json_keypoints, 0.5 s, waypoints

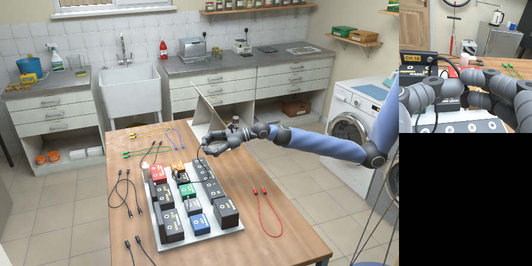R 923 -336 185, 96 -9 -26, -6 -99 10, 0, tips 0 -13 159, 15 2 160, -15 13 160. Base. Camera 1071 733 871, -11 -86 -50, -99 14 -3
{"arm": {"points": [807.6, -325.2, 215.5, 923.8, -325.6, 183.7, 922.5, -345.4, 185.8], "thumb": [0.0, -13.3, 158.9], "index": [15.2, 2.4, 159.8], "middle": [-15.2, 13.5, 160.2]}, "base": [0.0, 0.0, 0.000]}

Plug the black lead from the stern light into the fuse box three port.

{"arm": {"points": [816.8, -325.9, 130.4, 935.1, -319.4, 108.8, 934.5, -339.4, 108.8], "thumb": [0.0, -2.4, 152.2], "index": [15.2, -5.5, 154.6], "middle": [-15.2, 2.6, 155.1]}, "base": [0.0, 0.1, 0.000]}
